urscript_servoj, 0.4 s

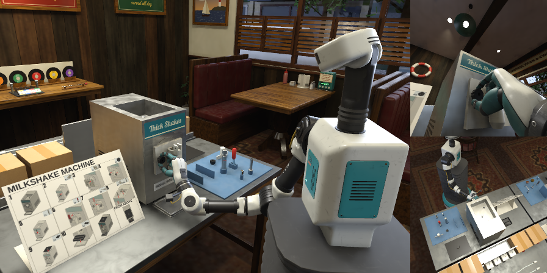R joints 13 15 74 -120 -62 145, 549 -393 214, 77 -64 1, -22 -26 94, 13, tips 14 28 124, 16 68 125, 7 44 63, -10 42 56, -21 41 52. Torso joints 336. Base. Camera 346 708 759, 2 -93 -36, -100 -4 3
servoj([0.2231, 0.2538, 1.2836, -2.0986, -1.0857, 2.5250])
rq_move(221)
set_thumb([0.014, 0.028, 0.124])
set_index([0.016, 0.068, 0.125])
set_middle([0.007, 0.044, 0.063])
set_ring([-0.010, 0.042, 0.056])
set_little([-0.021, 0.041, 0.052])
set_torso([0.336])
set_base([0.000, 0.000, 0.0000])

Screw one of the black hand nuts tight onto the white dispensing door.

servoj([0.2526, 0.2128, 1.2574, -2.0443, -1.1408, 2.6075])
rq_move(255)
set_thumb([0.019, 0.059, 0.111])
set_index([0.021, 0.034, 0.110])
set_middle([0.007, 0.045, 0.063])
set_little([-0.021, 0.042, 0.051])
set_base([0.000, 0.000, -0.0004])
